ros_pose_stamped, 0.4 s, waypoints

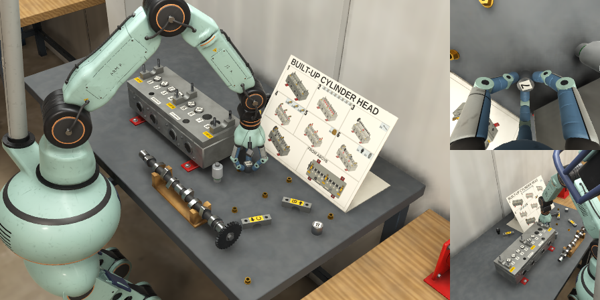R 433 -187 845, 1 0 -100, -34 94 -1, 28, tips 0 -21 147, 19 11 147, -19 11 147. Base. Camera -476 -1208 1988, 49 61 -62, 79 -62 1
pose: {position: {x: 0.4327, y: -0.1867, z: 0.8454}, orientation: {x: -0.173, y: 0.985, z: -0.003, w: 0.003}}
gripper: {position: 0.0277}
thumb: {thumb_x: 0.0000, thumb_y: -0.0208, thumb_z: 0.1470}
index: {index_x: 0.0194, index_y: 0.0115, index_z: 0.1469}
middle: {middle_x: -0.0192, middle_y: 0.0110, middle_z: 0.1472}
base: {forward: 0.0000, left: 0.0000, turn_left: 0.000}

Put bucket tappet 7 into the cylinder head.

pose: {position: {x: 0.4328, y: -0.1867, z: 0.8454}, orientation: {x: -0.174, y: 0.985, z: -0.003, w: 0.003}}
gripper: {position: 0.0092}
thumb: {thumb_x: 0.0000, thumb_y: -0.0067, thumb_z: 0.1408}
index: {index_x: 0.0032, index_y: 0.0019, index_z: 0.1386}
middle: {middle_x: -0.0020, middle_y: 0.0017, middle_z: 0.1379}
